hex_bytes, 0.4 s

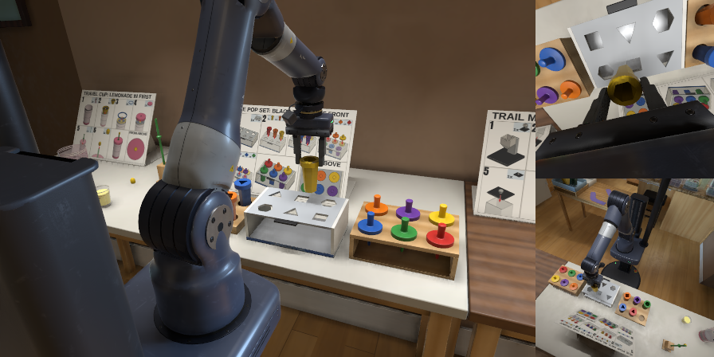R 86 388 904, 0 100 0, -93 0 37, 51. Base. Camera 596, -3 43 90, 100 6 0

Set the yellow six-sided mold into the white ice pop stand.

8395DD8657ED7FE86FA48800800800
